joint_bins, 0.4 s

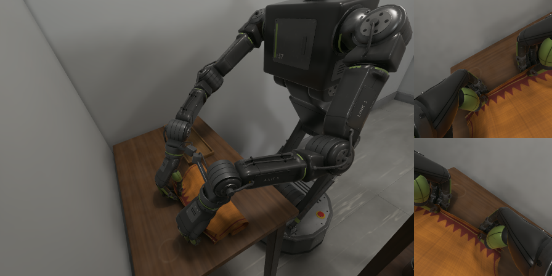R joints 62 -1 -71 46 44 -52 46, 622 61 20, -13 19 -97, 99 13 -10, 0, tips 15 42 123, 21 55 126, 3 54 126, -13 56 122, -29 57 110. L joints 36 14 -17 71 24 -70 17, 614 189 19, -10 -21 -97, -99 -3 10, 0, tips 14 -41 123, 23 -52 125, 4 -54 125, -13 -53 122, -29 -56 110. Torso joints 451. Base. Camera 652 504 549, -29 -75 -60, -88 45 -14

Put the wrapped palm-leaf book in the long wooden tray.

124 132 125 135 109 144 141 72 127 122 129 128 133 128 129 132 127 129 131 127 129 132 127 120 130 130 132 125 150 125 74 128 134 129 127 122 128 128 125 126 128 122 128 129 123 127 128 128 128 128
